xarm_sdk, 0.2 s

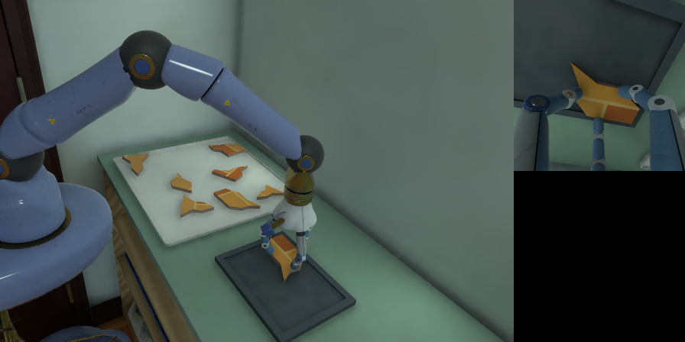R 534 -299 32, 1 1 -100, 26 96 2, 59, tips 0 -36 146, 35 20 147, -33 17 147. Base. Camera 83 -787 616, 50 71 -50, 84 -54 8
arm.set_servo_cartesian([533.7, -299.3, 32.4, 179.1, 0.2, 164.8])
arm.set_gripper_position(354)
arm.move_thumb(0.0, -35.9, 145.9)
arm.move_index(34.5, 20.0, 146.5)
arm.move_middle(-32.8, 17.0, 146.7)
base.move(0.0, 0.0, 0.0)

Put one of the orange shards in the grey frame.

arm.set_servo_cartesian([533.7, -299.3, 33.0, 179.1, 0.2, 164.8])
arm.set_gripper_position(428)
arm.move_thumb(0.0, -45.9, 145.9)
arm.move_index(42.5, 24.5, 146.5)
arm.move_middle(-40.3, 21.0, 146.7)
base.move(0.0, 0.2, 0.0)
